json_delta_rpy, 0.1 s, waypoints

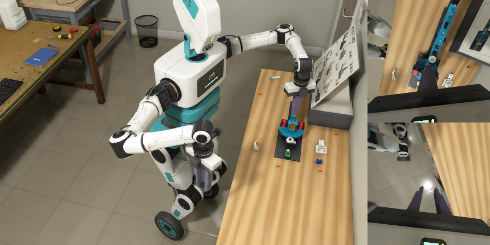R 400 -420 1064, 0 0 -100, 98 -17 0, 35. L 465 232 980, 0 0 -100, 65 76 0, 0. Base. Camera 882 -1102 2110, -47 58 -67, 79 61 -4

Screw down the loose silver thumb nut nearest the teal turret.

{"right": {"position": {"x": -0.1, "y": -0.2, "z": -0.5}, "rotation": {"roll": 0.3, "pitch": 0.2, "yaw": -0.1}}, "left": {"position": {"x": 0.4, "y": 0.2, "z": 3.2}, "rotation": {"roll": 0.1, "pitch": -0.3, "yaw": 10.6}}, "base": {"forward": -0.5, "left": 0.0, "turn_left": 0.0}}
